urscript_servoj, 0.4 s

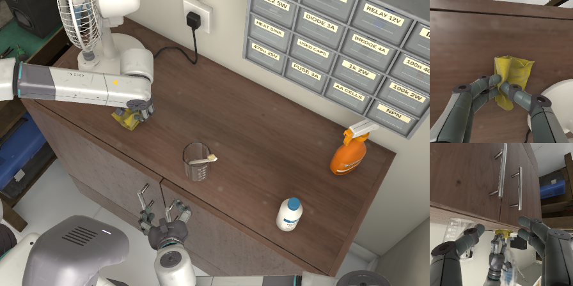R joints 90 25 -123 135 -5 -67 -4, 406 111 826, 57 59 -57, -77 63 -13, 55, tips 0 -37 145, 12 36 146, -12 36 147. L joints 122 54 -121 111 89 -80 -39, 598 334 839, 0 17 -99, 5 98 17, 0, tips 0 7 143, 12 -8 144, -12 -8 145. Torso joints 168. Camera 118 -215 1950, 41 25 -88, 53 -85 1
servoj([1.5763, 0.4370, -2.1433, 2.3503, -0.0947, -1.1653, -0.0687]) # right
rq_move(143) # right
set_thumb([0.000, -0.037, 0.145]) # right
set_index([0.012, 0.036, 0.146]) # right
set_middle([-0.012, 0.036, 0.147]) # right
servoj([2.1307, 0.9467, -2.1107, 1.9302, 1.5495, -1.3909, -0.6777]) # left
rq_move(255) # left
set_thumb([0.000, 0.007, 0.143]) # left
set_index([0.012, -0.008, 0.144]) # left
set_middle([-0.012, -0.008, 0.145]) # left
set_torso([0.168])

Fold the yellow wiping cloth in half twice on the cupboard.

servoj([1.5752, 0.4375, -2.1440, 2.3489, -0.0959, -1.1638, -0.0681]) # right
rq_move(142) # right
servoj([2.1285, 1.0106, -2.1223, 1.9169, 1.5690, -1.3425, -0.7558]) # left
set_thumb([0.000, 0.004, 0.142]) # left
set_index([0.012, -0.007, 0.144]) # left
set_middle([-0.012, -0.006, 0.144]) # left
